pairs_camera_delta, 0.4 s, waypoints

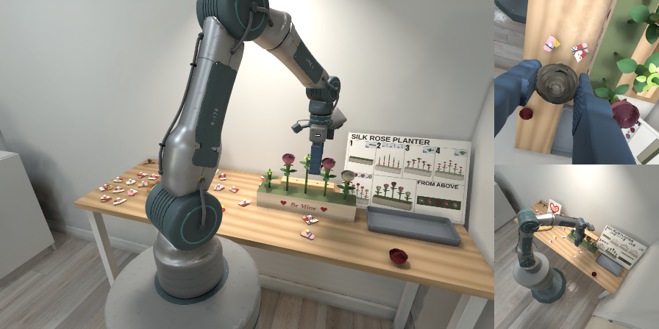R 228 4 869, 2 91 41, 32 -40 86, 43. Base. Camera 600, -2 -91 -41

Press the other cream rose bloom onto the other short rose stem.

position x=-116 y=-69 z=+96 rotation rx=+0.2 ry=-0.3 rz=+0.5 grip=-9
